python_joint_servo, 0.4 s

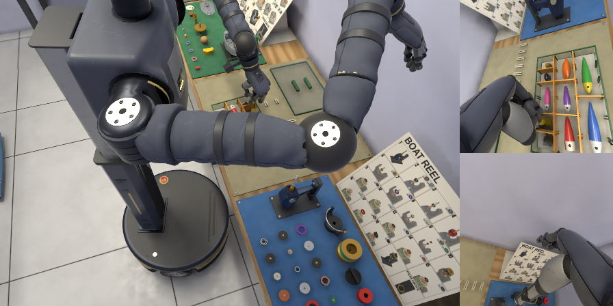R joints 101 16 -73 85 -116 97 -116, 592 -9 1282, 0 0 -100, 100 0 0, 96, tips 15 -12 123, 21 106 124, 4 106 125, -13 107 122, -28 104 102. L joints 44 70 -86 129 40 -47 34, 331 212 881, -19 7 -98, -76 62 19, 0, tips 22 -44 81, 17 -47 124, 6 -43 75, -10 -40 67, -22 -39 60. Torso joints 796. Base. Camera 229 -564 1764, 2 53 -85, 100 0 3
right.servo_j([1.765, 0.271, -1.270, 1.490, -2.020, 1.691, -2.017])
right.gripper.move(0.096)
right.move_thumb(0.015, -0.012, 0.123)
right.move_index(0.021, 0.106, 0.124)
right.move_middle(0.004, 0.106, 0.125)
right.move_ring(-0.013, 0.107, 0.122)
right.move_little(-0.028, 0.104, 0.102)
left.servo_j([0.775, 1.227, -1.501, 2.258, 0.705, -0.814, 0.586])
left.gripper.move(0.000)
left.move_thumb(0.022, -0.044, 0.081)
left.move_index(0.017, -0.047, 0.124)
left.move_middle(0.006, -0.043, 0.075)
left.move_ring(-0.010, -0.040, 0.067)
left.move_little(-0.022, -0.039, 0.060)
torso.move(0.796)
base.move(0.000, 0.000, 0.000)

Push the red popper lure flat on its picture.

right.servo_j([1.766, 0.270, -1.271, 1.491, -2.020, 1.692, -2.015])
left.servo_j([0.361, 1.329, -1.391, 2.238, -0.106, -0.445, 1.068])
left.move_thumb(0.021, -0.044, 0.080)
left.move_index(0.017, -0.048, 0.125)
left.move_middle(0.006, -0.043, 0.074)
